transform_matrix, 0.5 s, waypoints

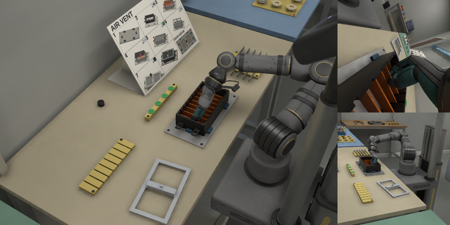R 348 -45 901, 34 18 -92, -12 98 15, 9, tips 13 29 105, 21 50 106, 5 50 105. Base. Camera -80 847 1922, 37 -60 -71, -86 -51 -2
matrix: -0.932 -0.124 0.340 0.348 -0.063 0.981 0.185 -0.045 -0.356 0.151 -0.922 0.901; gripper: 0.009; thumb: 0.013 0.029 0.105; index: 0.021 0.050 0.106; middle: 0.005 0.050 0.105
base: 0.000 0.000 0.000

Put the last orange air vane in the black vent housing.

matrix: -0.933 -0.125 0.339 0.349 -0.065 0.981 0.184 -0.046 -0.355 0.150 -0.923 0.969; gripper: 0.017; thumb: 0.014 0.022 0.106; index: 0.020 0.051 0.106; middle: 0.005 0.050 0.106
